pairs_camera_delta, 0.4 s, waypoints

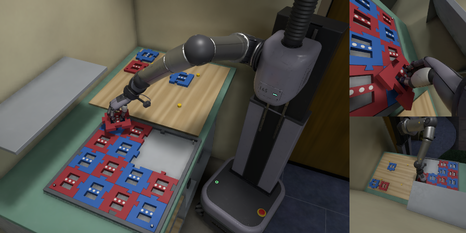R -228 8 1106, -12 72 69, -94 14 -30, 11, tips 14 32 105, 19 56 107, 3 56 107, -8 34 54. Base. Camera 1655, 0 -73 -69

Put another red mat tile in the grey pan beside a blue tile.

position x=+63 y=+68 z=-66 rotation rx=-0.4 ry=-22.1 rz=-22.1 grip=-11 thumb thumb_x=+1 thumb_y=+13 thumb_z=-4 index index_x=-1 index_y=-7 index_z=-2 middle middle_x=+0 middle_y=-6 middle_z=-2 ring ring_x=+0 ring_y=+0 ring_z=-1 | base forward=+0 left=+0 turn_left=+0.0
